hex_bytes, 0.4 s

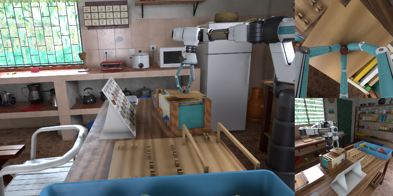R 195 279 1153, -12 99 -3, -37 -2 93, 16, tips 0 -14 199, 14 7 199, -12 7 198. Base. Camera 496, -1 26 97, 100 4 0

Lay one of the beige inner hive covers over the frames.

8007FF847800800800FE3800800800800800800800800800800800800
